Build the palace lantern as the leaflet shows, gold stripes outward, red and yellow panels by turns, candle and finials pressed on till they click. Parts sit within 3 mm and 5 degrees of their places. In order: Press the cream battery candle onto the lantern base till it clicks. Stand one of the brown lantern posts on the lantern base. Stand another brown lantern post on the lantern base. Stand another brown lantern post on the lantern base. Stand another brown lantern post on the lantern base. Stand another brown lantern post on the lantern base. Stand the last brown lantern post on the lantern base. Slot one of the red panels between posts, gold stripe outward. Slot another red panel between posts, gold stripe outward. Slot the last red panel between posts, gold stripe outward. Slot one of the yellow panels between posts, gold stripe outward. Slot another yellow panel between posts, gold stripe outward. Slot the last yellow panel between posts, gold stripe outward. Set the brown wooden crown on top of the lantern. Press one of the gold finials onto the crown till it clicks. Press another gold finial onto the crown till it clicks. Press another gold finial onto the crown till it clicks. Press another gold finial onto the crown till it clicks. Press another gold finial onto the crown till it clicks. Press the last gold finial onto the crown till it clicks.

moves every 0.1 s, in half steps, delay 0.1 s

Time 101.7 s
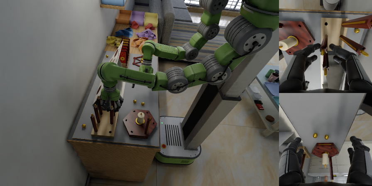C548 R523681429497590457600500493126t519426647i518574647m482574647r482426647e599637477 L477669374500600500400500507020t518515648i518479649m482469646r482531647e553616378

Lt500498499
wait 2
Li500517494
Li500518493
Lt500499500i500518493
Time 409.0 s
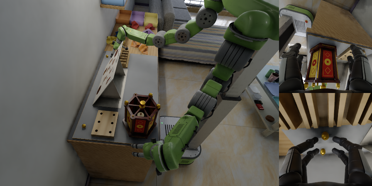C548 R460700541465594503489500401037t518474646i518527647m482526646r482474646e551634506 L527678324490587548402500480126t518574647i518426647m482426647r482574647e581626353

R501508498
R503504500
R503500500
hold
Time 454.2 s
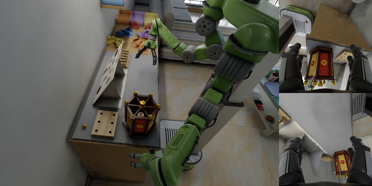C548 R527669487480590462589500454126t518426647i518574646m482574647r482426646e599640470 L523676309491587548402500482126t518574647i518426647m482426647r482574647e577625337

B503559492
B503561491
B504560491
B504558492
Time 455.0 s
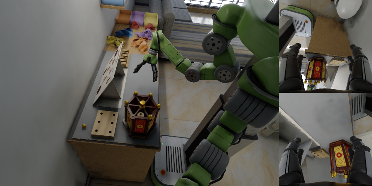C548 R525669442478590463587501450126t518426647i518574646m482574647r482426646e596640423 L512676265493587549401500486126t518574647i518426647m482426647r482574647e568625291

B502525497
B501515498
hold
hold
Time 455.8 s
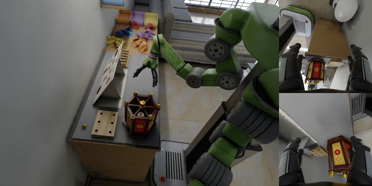C548 R524669433478590463586501449126t518426647i518574646m482574647r482426646e595640412 L510676256494587549401500488126t518574647i518426647m482426647r482574647e566625281

hold
hold
hold
hold
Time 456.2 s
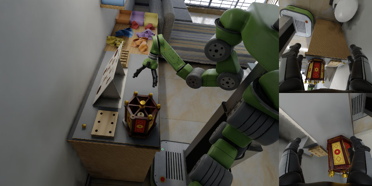C548 R524669432478590463586501449126t518426647i518574646m482574647r482426646e595640412 L510676255494587549401500487126t518574647i518426647m482426647r482574647e566625280

hold
hold
hold
hold
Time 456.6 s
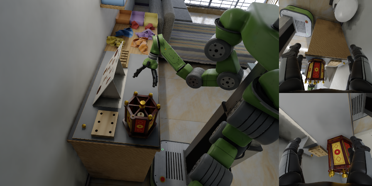C548 R524669433478590463586501449126t518426647i518574646m482574647r482426646e595640412 L510676255494587549401500487126t518574647i518426647m482426647r482574647e566625280

hold
hold
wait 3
L490500515500494500500t500496500i500504500m500504500r500496500
L474500533498488499500t500490500i500510500m500510500r500490500
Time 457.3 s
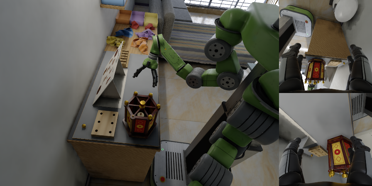C548 R524669433478590463586501449126t518426647i518574646m482574647r482426646e595640412 L510676255494587549401500487126t518574647i518426647m482426647r482574647e566625280

L459504552498482499500t500489500i500511500m500511500r500489500
L447506563497478500500t500490499i500510499m500510499r500489499
L442504569497474500500t500493499i500510499m500510499r500489499
L442498569497474500500t500494500i500511500m500510500r500489500
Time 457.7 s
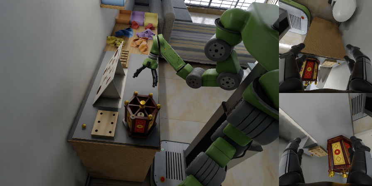C548 R524669433478590463586501449126t518426647i518574646m482574647r482426646e595640412 L501677265489588547403501475108t518562647i518438647m482438647r482562647e565633285

L444500568498474499500t500495500i500512500m500511500r500488500
L442504566498474499500t500494500i500512500m500512500r500487500
L438506565497474500500t500493500i500512500m500511500r500488500
L438504565497474500500t500492500i500512500m500512500r500488500
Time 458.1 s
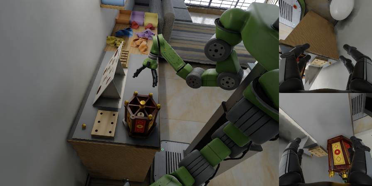C548 R524669433478590463586501449126t518426647i518574646m482574647r482426646e595640412 L488678279482589542410501457087t518554647i518452647m482451647r482547647e563642291

L439502567497472500500t500491500i500512500m500512500r500488500
L444502568497472500500t500491500i500512500m500512500r500488500
L442502569497474500500t500491500i500511500m500512500r500490500
L441502571497474500500t500490500i500505500m500505500r500495500
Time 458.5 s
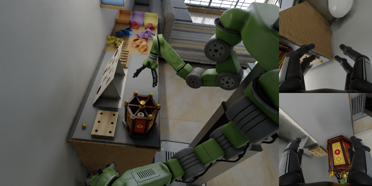C548 R524669433478590463586501449126t518426647i518574646m482574647r482426646e595640412 L474679293475590535420501440062t518544647i518466647m482465647r482533647e559647296

L442504569497474500500t500488500i500505500m500505500r500496500
L446504572497474500500t500488500
L447506573497476500500t500493499i500515497m500515497r500486497
L449508574497478500500t500499500i500501500m500501500r500499500
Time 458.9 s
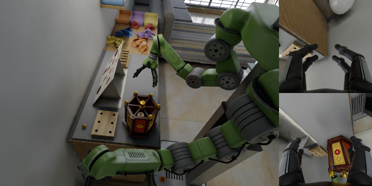C548 R524669433478590463586501449126t518426647i518574646m482574647r482426646e595640412 L462680308470591528432501426041t518530647i518473647m482472647r482527647e553647302

L455510576497480500500t500499500
L461508579498480499500
L464506581500482500500
L467506581500484500500m500499500
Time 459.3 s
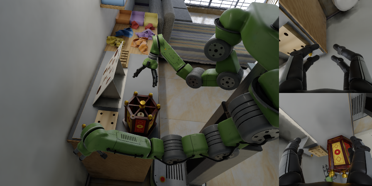C548 R524669433478590463586501449126t518426647i518574646m482574647r482426646e595640411 L451682325468592522444500417036t518527646i518475647m482474647r482525646e546646309

L468508582497486500500r500501500
L470510583497486500500
L471512584500486500500
L474514584500486500500
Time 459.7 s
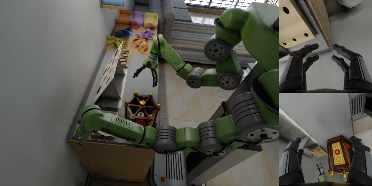C548 R524669433478590463586501449126t518426647i518574646m482574647r482426646e595640411 L444684343466593517454500411037t518527646i518474647m482473647r482526647e540643318

L472516583500486500500
L472518577500488500500
L476522555500492500500
L485524532
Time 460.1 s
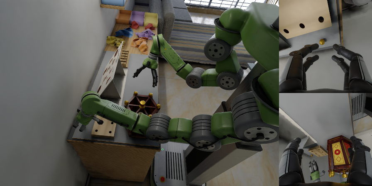C548 R524669433478590463586501449126t518426647i518574646m482574647r482426646e595640411 L438688361466593514463500407037t518527646i518474647m482473647r482526647e533637328

L493516509499500502500
hold
hold
L501498498
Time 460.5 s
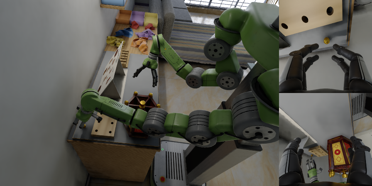C548 R524669433478590463586500449126t518426647i518574646m482574647r482426646e595640411 L435692365465593513465499406037t518527646i518474647m482473647r482526647e530635330

hold
L501500498
L501508498
L498516499
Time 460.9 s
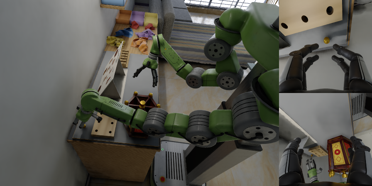C548 R524669433478590463586500449126t518426647i518574646m482574647r482426646e595640411 L435692365465593513465499406037t518527646i518474647m482473647r482526647e530634330

L494522501
L492524501
L490524500
L491526498
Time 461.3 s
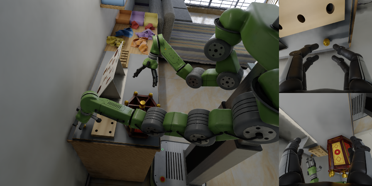C548 R524669433478590463586501449126t518426647i518574646m482574647r482426646e595640411 L434697366465593513465499406037t518527646i518474647m482473647r482526647e528633331

L496524499
L498518499
L498512499
L498508496
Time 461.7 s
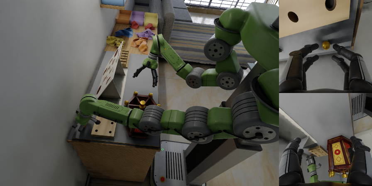C548 R524669433478590463586500449126t518426647i518574646m482574647r482426646e595640411 L432702366465593513465499406037t518527646i518474647m482473647r482526647e526631332

L500502497
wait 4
L502498497
hold
hold
hold
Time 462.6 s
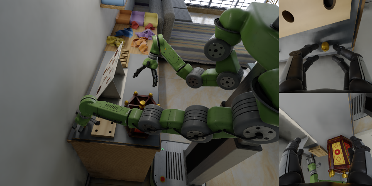C548 R524669433478590463586500449126t518426647i518574646m482574647r482426646e595640411 L431703365465593513465499406037t518527646i518474647m482473647r482526647e525631332

Lt500495500i500505500m500505500r500495500
hold
Lt500495500i500505500m500505500r500495500
Lt500495500i500505500m500505500r500495500
Lt500495500i500505500m500505500r500495500
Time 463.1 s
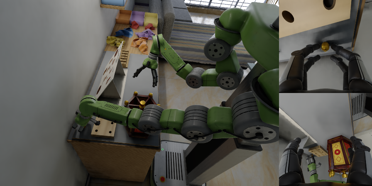C548 R524669433478590463586500449126t518426647i518574646m482574647r482426646e595640411 L431703365465593513465499406026t518521646i518479647m482478647r482522647e525631332

Lt500495500i500505500m500505500r500495500
Lt500495500i500505500m500505500r500495500
Lt500501500i500501500m500505500r500495500
Lt500501500m500505500r500495500
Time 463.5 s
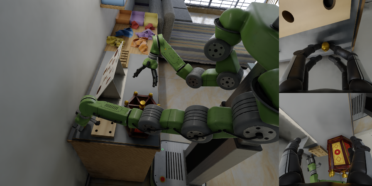C548 R524669433478590463586500449126t518426647i518574646m482574647r482426646e595640411 L431703365465593513465499406019t518517647i518482647m482484647r482516647e525631332

Li500500499m500505500r500495500
Lm500505500r500495500
Lm500506500r500495500
Lm500506500r500495500
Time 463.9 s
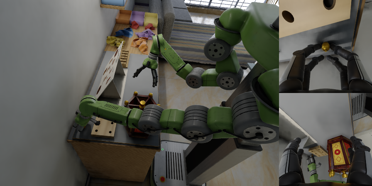C548 R524669433478590463586500449126t518426647i518574646m482574647r482426646e595640411 L431703365465593513465499406021t518518647i518482647m482490647r482510647e525630332

Lm500505500r500495500
Lt500493497i500509497m500508496r500492496
Lt500487495i500518493m500516491r500484491
Lt500482492i500525489m500523486r500478486
